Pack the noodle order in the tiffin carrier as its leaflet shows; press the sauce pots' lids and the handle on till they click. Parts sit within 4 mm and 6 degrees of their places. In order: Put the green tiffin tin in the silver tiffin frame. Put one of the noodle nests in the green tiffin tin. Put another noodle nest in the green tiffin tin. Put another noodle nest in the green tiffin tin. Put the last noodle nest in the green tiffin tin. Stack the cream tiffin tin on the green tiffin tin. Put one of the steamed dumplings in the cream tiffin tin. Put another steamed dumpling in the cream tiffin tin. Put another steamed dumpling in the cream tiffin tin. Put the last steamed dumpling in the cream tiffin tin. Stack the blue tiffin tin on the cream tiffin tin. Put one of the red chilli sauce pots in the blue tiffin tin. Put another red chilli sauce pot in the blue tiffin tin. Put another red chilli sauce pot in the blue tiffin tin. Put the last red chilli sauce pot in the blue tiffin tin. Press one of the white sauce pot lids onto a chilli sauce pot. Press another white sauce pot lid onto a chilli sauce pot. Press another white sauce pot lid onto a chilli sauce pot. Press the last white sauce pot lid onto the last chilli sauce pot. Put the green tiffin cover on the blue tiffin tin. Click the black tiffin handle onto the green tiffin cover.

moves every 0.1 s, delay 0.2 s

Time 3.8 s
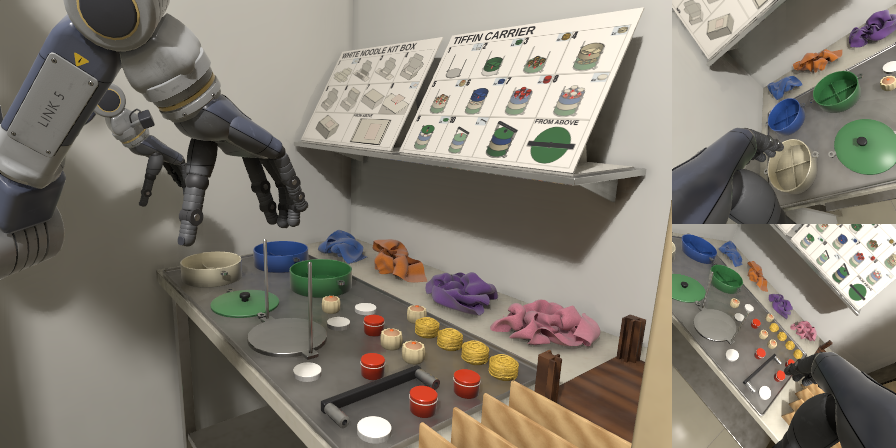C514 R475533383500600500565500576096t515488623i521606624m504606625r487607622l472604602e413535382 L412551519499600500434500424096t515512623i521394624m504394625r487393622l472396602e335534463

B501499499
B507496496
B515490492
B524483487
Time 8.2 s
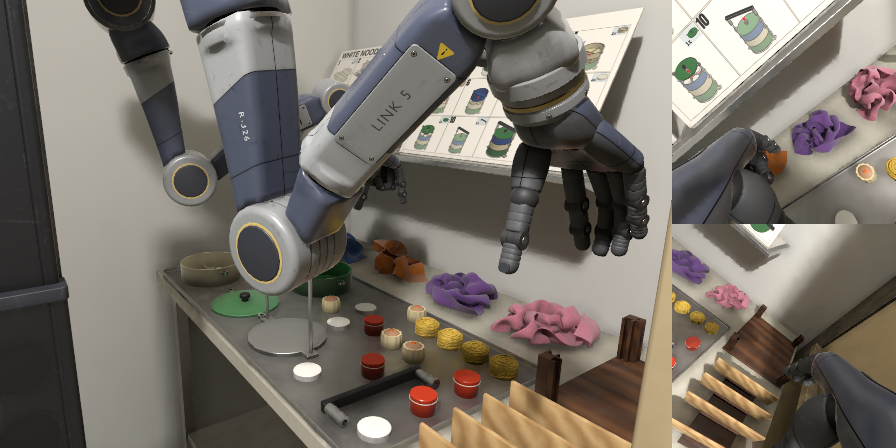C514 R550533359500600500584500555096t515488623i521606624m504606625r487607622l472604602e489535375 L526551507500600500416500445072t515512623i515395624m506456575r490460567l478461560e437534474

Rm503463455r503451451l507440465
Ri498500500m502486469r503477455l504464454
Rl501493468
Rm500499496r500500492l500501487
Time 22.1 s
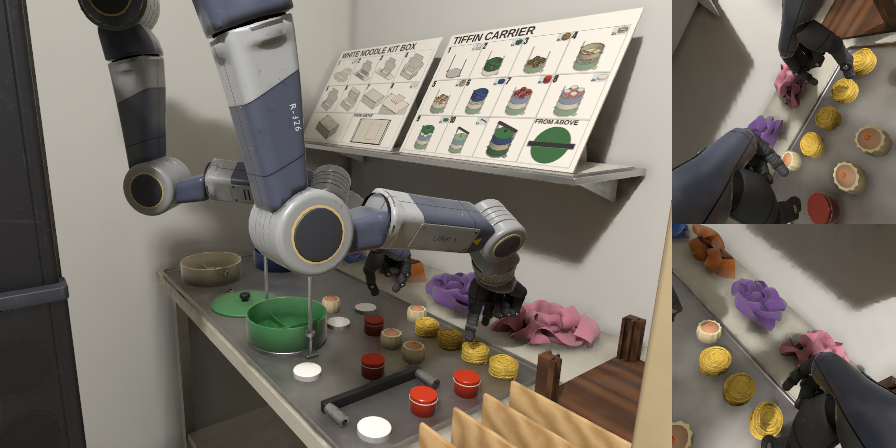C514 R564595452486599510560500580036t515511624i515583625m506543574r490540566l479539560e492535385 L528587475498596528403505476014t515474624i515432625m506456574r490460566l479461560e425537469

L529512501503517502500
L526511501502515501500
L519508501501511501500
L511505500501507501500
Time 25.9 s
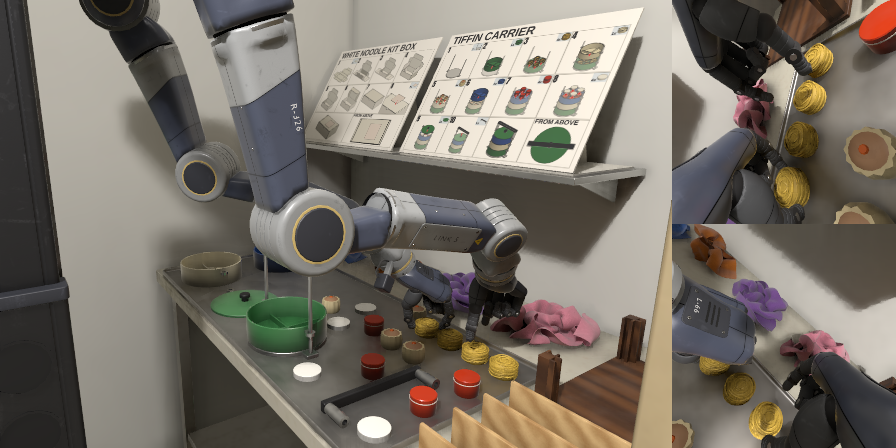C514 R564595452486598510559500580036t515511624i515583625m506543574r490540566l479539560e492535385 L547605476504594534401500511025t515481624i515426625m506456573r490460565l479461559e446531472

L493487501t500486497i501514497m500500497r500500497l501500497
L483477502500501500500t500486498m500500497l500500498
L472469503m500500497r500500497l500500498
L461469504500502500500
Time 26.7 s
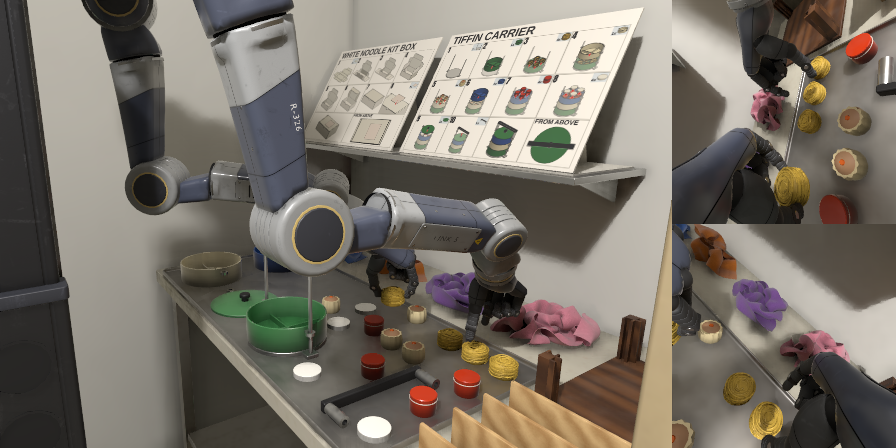C514 R564595452486598510559500580036t515511624i515583625m506543574r490540566l479539560e492535385 L528588478505594534401501514024t515480624i515427625m506456566r491459558l479460553e424537470

L444497505500502501500
L444498506
L445499506501502500500r500499499l500499499e451484484
L450502505
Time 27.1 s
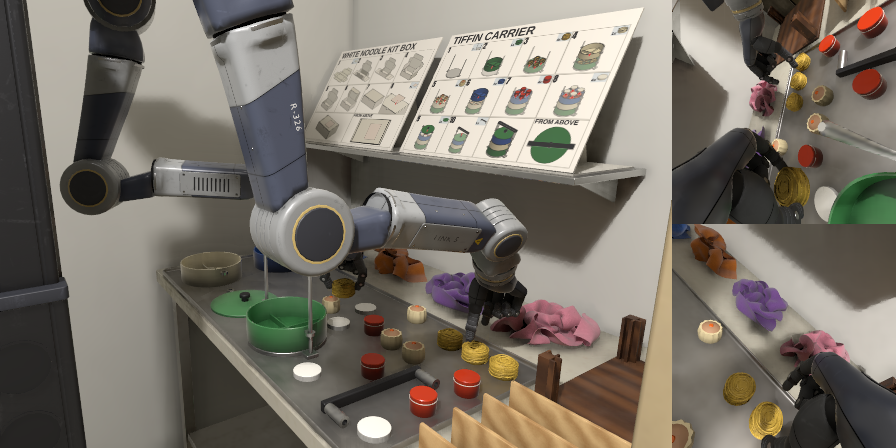C514 R564595452486598510559500580036t515511624i515583625m506543574r490540566l479539560e492535385 L503586481506594533401500517024t515480624i515427625m506455563r490458557l479459552e401536462

L458506504500502501500
L473509503
L487509502
L495506500
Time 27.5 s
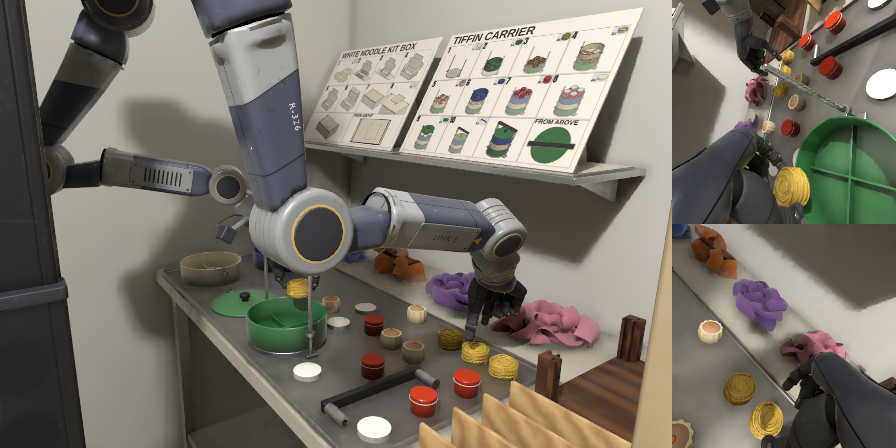C514 R564595452486598510559500580036t515511624i515583625m506543574r490540566l479539560e492535385 L483587483507594533402500520024t515480624i515427625m506455563r490458556l478458551e381528456

hold
hold
hold
hold
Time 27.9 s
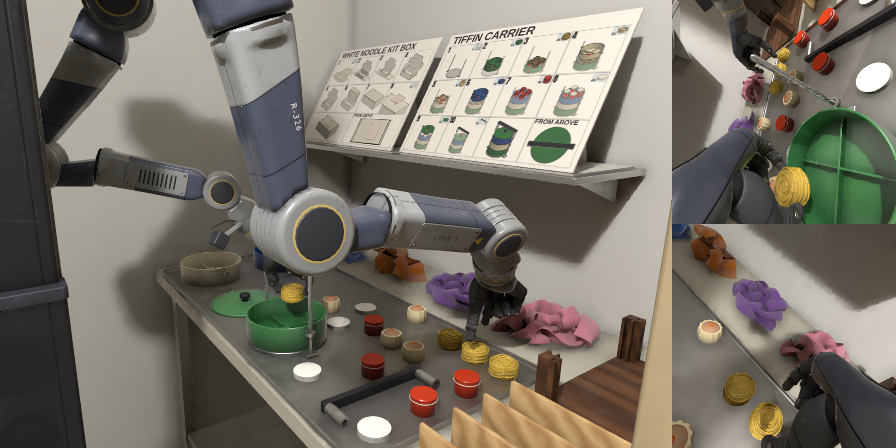C514 R564595452486598510559500580036t515511624i515583625m506543574r490540566l479539560e492535385 L481590483506594533402500520024t515480624i515427625m506455563r490458556l478458551e379527456

hold
L500500499
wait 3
R499504499 L500506499
R499510499 L500514499
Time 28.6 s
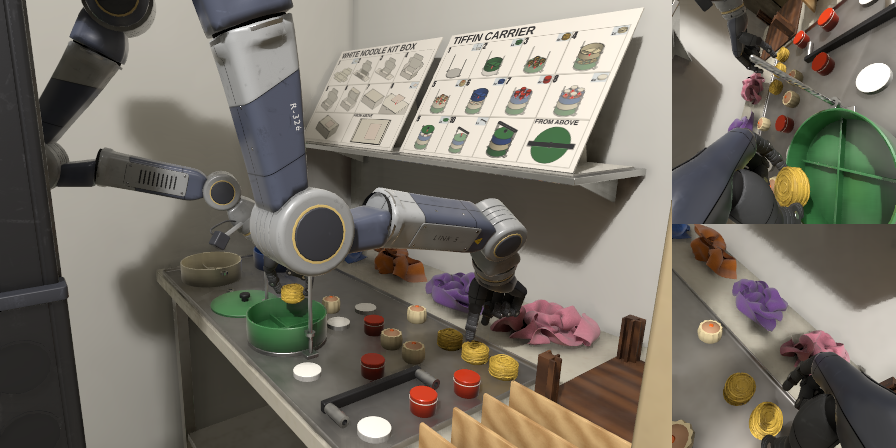C514 R564595452486598510559500580036t515511624i515583625m506543574r490540566l479539560e492535385 L482590483506594533402500520024t515480624i515427625m506455563r490458556l478458551e379527456

R499516499 L500521499
R499520500 L499524499
R499516500 L499519499
R499510499 L499512499
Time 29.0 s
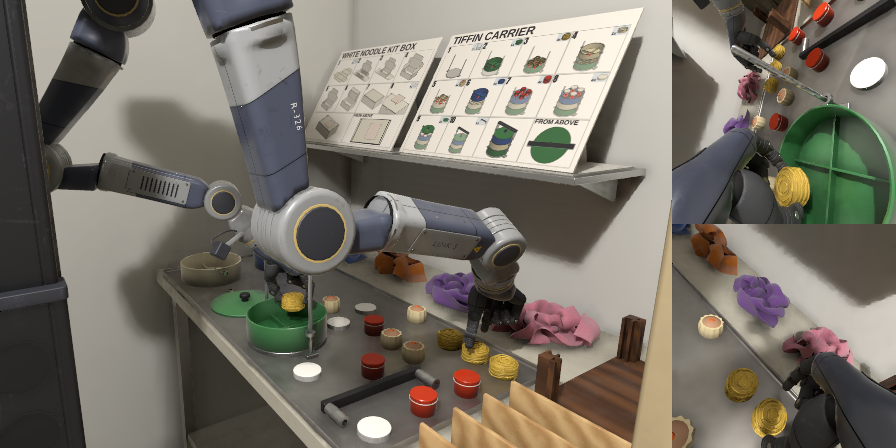C514 R564599452486598510559500580036t515511624i515583625m506543574r490540566l479539560e493534385 L482596483506594533402499520024t515480624i515427625m506455563r490458556l478458551e380527456

R499505499 L499505499
hold
hold
Rt500505500i500496500 L499500500t501489498i501511498r500499500
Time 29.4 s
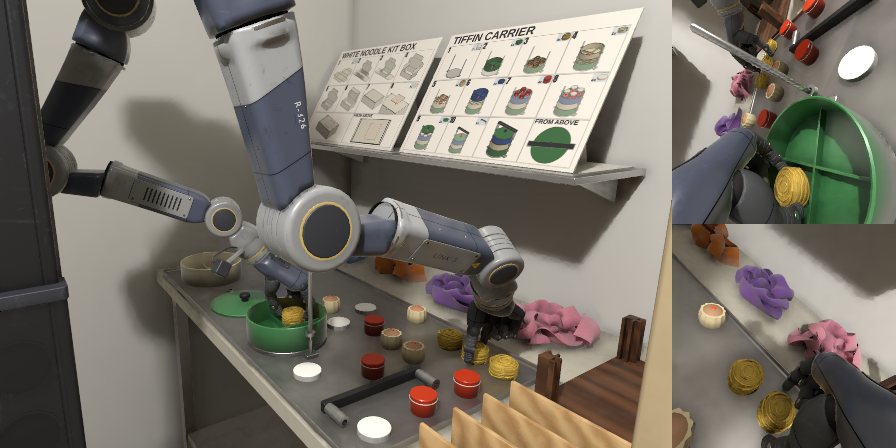C514 R564605452486598510559500580036t515511624i515583625m506543574r490540566l479539560e494534386 L482602482506594533402499520024t515480624i515427625m506455563r490458556l478458551e382528457

R499500500t500506500i500495500 Lt500496500i500504500r500499500
Ri500495500 Lt500501500i500499500r500501500
Rt500504500i500495500 Lt500502500i500498500r500501500
R500500499t500504500i500495500 Lt500503500i500497500
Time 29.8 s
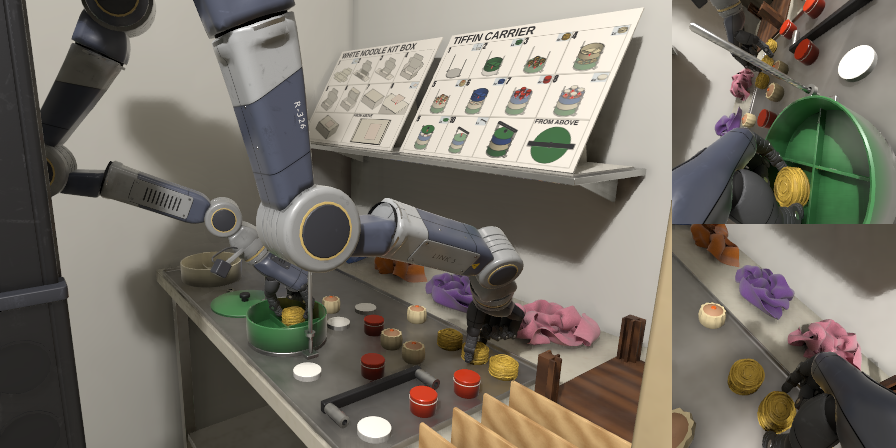C514 R564605452486598510559500580029t515516624i515578625m506543574r490540566l479539560e494534386 L482602482506594533402500520026t515482624i515426625m506455563r490457556l478458551e382528457

Ri500495500 L500499499t500503500i500497500
Rt500499500i500499500 L500494499t500503500i500497500m500500501r500500501l500500501
Rt501505499i501495499m500500499r500500499l500500499 L500487500m500501505r500500503l500501503
Rt501511498i501490498m500500497r500500497l500500497 L503479503499500500500m500502507r500501504l501503504
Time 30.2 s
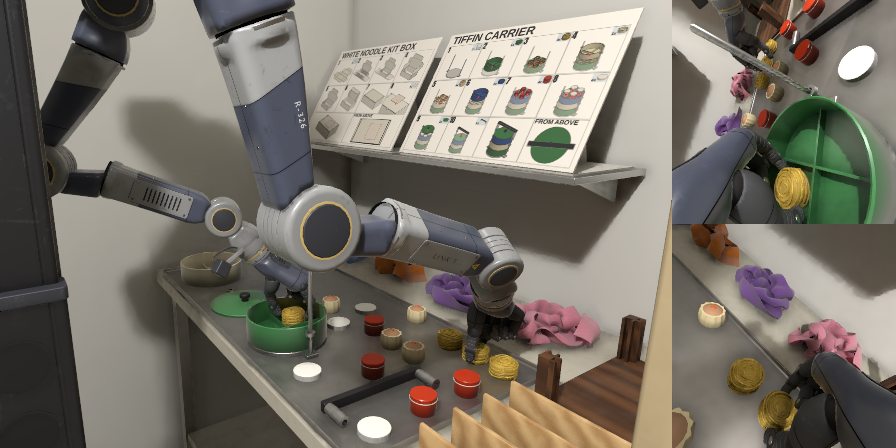C514 R564605452486598510559500580026t515518625i515575625m506543574r490540566l479539560e494534386 L482601482506594533402500520030t515484624i515423625m506455563r490458556l478458551e382528457

R499498500t501515497i501486497l501500497 L510474508497500500500i500499500m500501507r500502507l500501504
R499493500m500500497r500500497 L521477517495500501500m500500506r500501505l500501502
R499487500t501515497i502486497m500500497r500500497l501501498 L530483524493500502500r500500504l500500502
R497477501m500500497l501501498 L531487528491500502500r500500502
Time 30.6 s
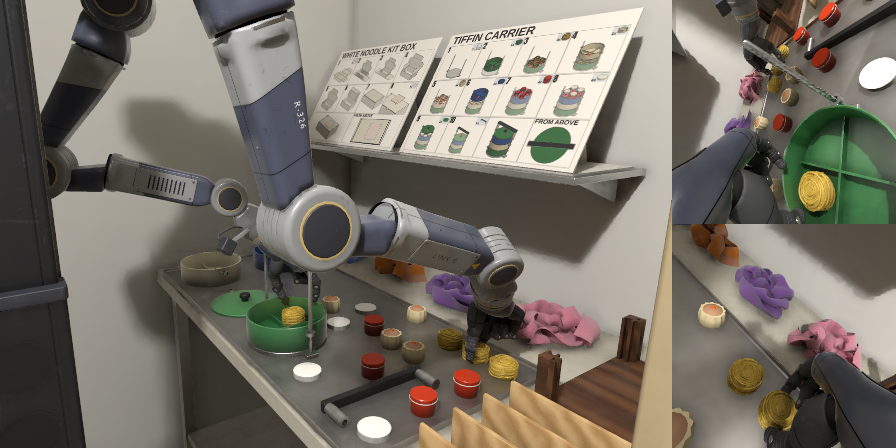C514 R564604452486599510559500580023t515520624i515573625m506543571r490540563l479539557e494534386 L485592485506595530402500520032t515486624i515421625m506457571r490460562l478460555e382529458

R494470502m500500497r500500497l500500498 L526490531490500502500r500500502l501500502
R483473507500498500500m500500497r500500497l500500498 L509493535489500502500
R471481513500496500500 L490496538490500502500l500500502
R461489519500495500500m500500497r500501498l500501498 L478498538491500501500l500500502
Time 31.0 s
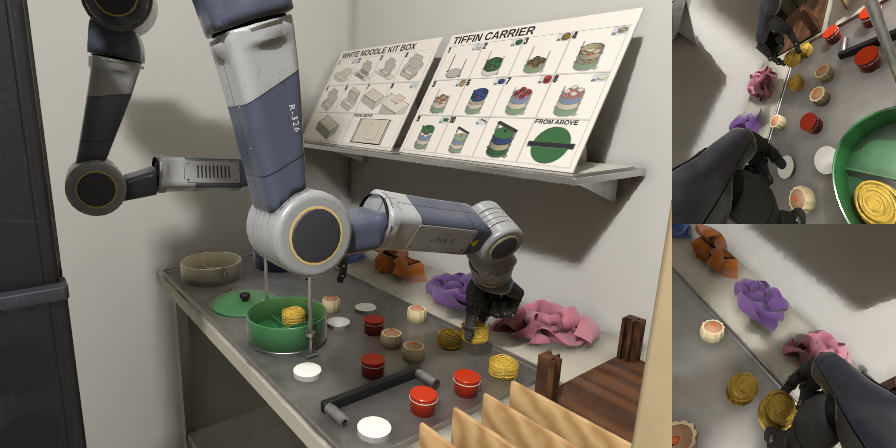C514 R562594453486599510559500581023t515520624i515573625m506544568r490540560l479540554e491535385 L498587498503599517402500520032t515486624i515421625m506457574r490460566l479461557e400535462

R455494523500494500500 L475499535491500501500
R452497524500493501500 L480499526493500501500
R452497524500494501500m500501498r499501499l500501499 L488499516496500501500m500500501
R453497523500494500500 L494500507
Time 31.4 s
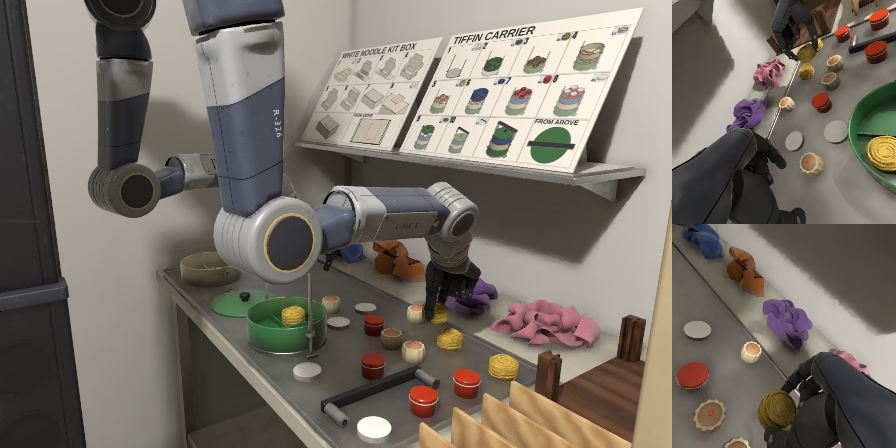C514 R544590462486599509552500585023t515520624i515573625m506544564r490541558l479541552e483537382 L489587513501600502402501520032t515486624i515421625m506457574r490460566l479461559e412537463

R453497522501493500500
R452497522501494500500m500501500r500501499
R452497523500494500500
R453497524500493500500
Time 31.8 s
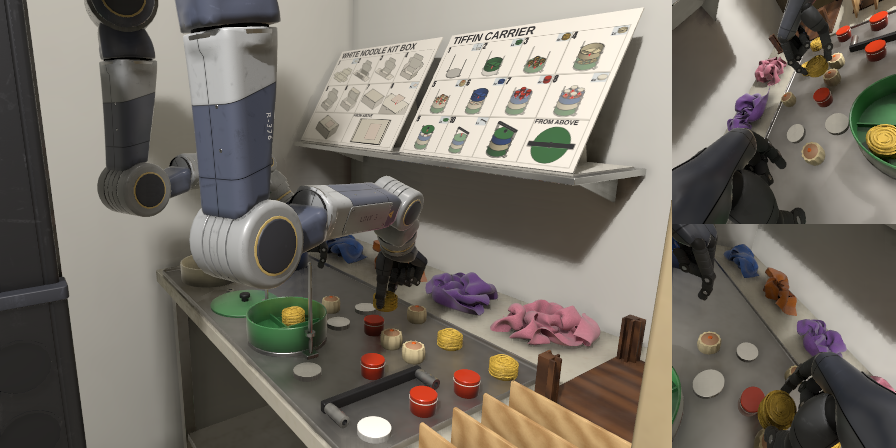C514 R523589472484598508544500590024t515520624i515573625m506545563r490541557l478542551e478537380 L487587516500600500402501520032t515486624i515421625m506457575r490460566l479461559e416537464

R453497523500493501500
R453498518500494501500
R453499511501494500500 L500499499
R452501498501494500500
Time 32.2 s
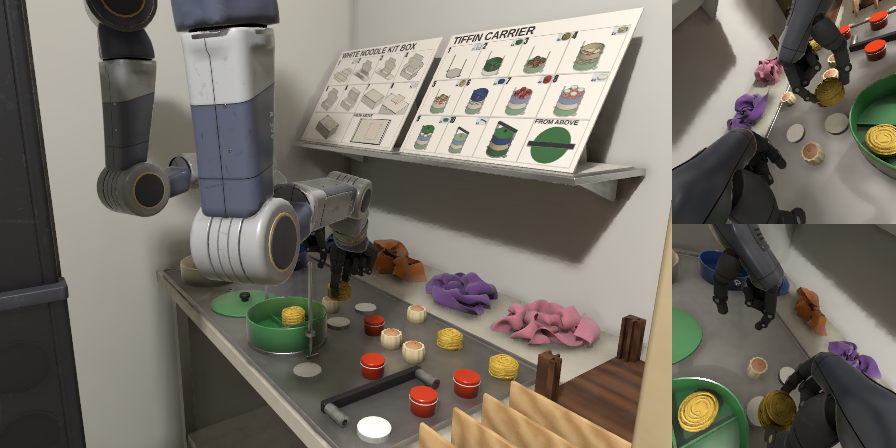C514 R502588482483598505534501594024t515520624i515573625m506545563r490542556l478542551e478537380 L487587516500600500402500520032t515486624i515421625m506457575r490460566l479461559e416537464

R452503487500494500500
R454503481500494500500
R459503480501494500500
R470503485500496500500
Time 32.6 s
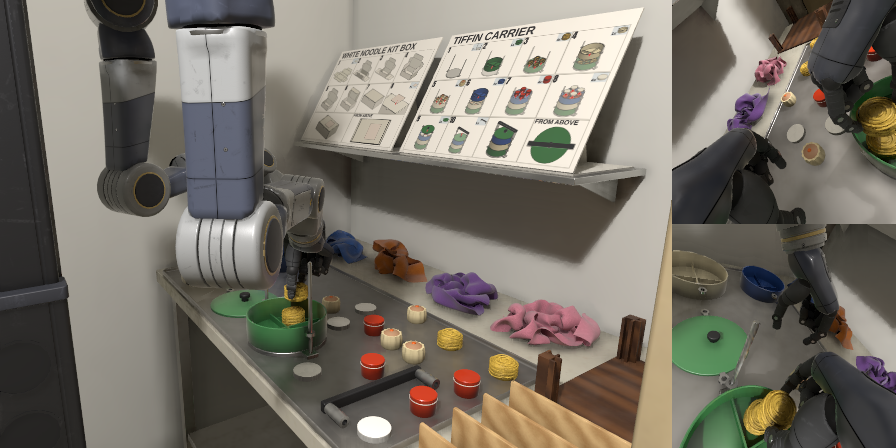C514 R479589480483599504525500597024t515520624i515573625m506545563r490542556l478542551e473537374 L487587516500600500402500520032t515486624i515421625m506457575r490460566l479461559e416537464

R481502491500498501500
R491501495500499501500
R497500498
hold
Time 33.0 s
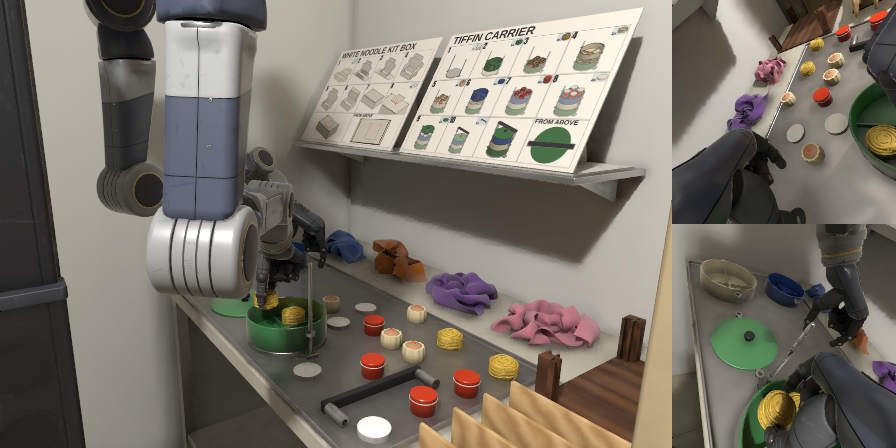C514 R469590475483598504521500598024t515520624i515573625m506545563r490542556l478542551e470537369 L487587516500600500402500520032t515486624i515421625m506457575r490460566l479461559e416537464

hold
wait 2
R500500498
hold
hold
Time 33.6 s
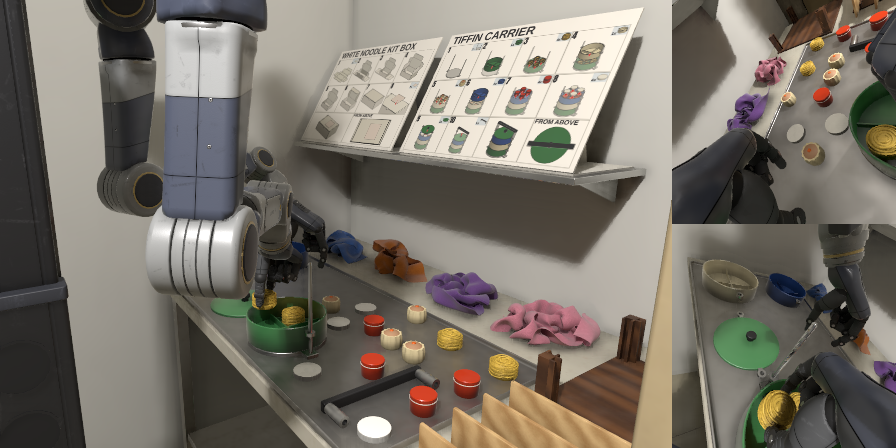C514 R469590475483598504520500598024t515520624i515573625m506545563r490542556l478542551e470537370 L487587516500600500402500520032t515486624i515421625m506457575r490460566l479461559e416537464

hold
R500506499
R500514499
R500521499
R500524499
